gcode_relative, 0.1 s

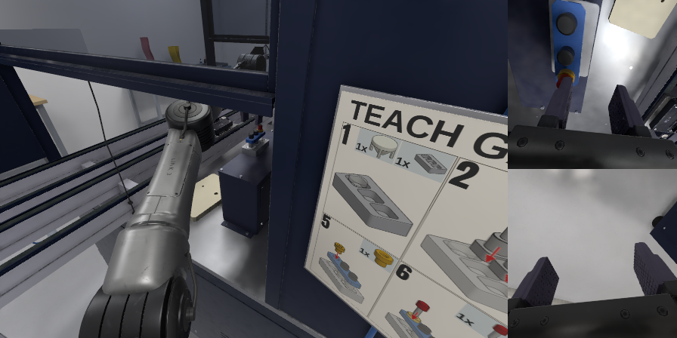R 221 -130 629, 0 0 -100, 0 100 0, 94. L 229 863 1090, 0 0 -100, -81 58 0, 46. Base. Head 85 33. Camera 168 89 1378, 7 84 -54, 100 -9 0

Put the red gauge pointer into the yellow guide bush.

T2 G91 G1 X-12.5 Y4.5 Z-5.9
